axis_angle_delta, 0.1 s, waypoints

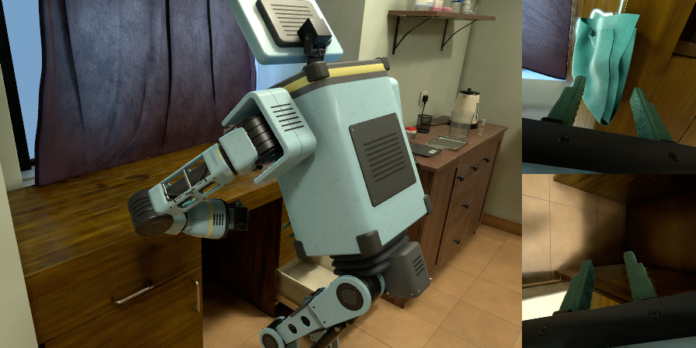R 332 -224 605, 61 37 -70, 66 24 71, 36. L 438 160 764, 95 0 -31, -31 0 -95, 54. Base. Camera -560 934 1399, 63 -69 -36, -73 -68 4

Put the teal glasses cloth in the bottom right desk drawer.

right position: 0.0 0.0 0.0; rotation: -0.65 -0.59 -0.49 0.5
left position: 1.6 0.0 0.0
base: 0.0 0.0 0.0
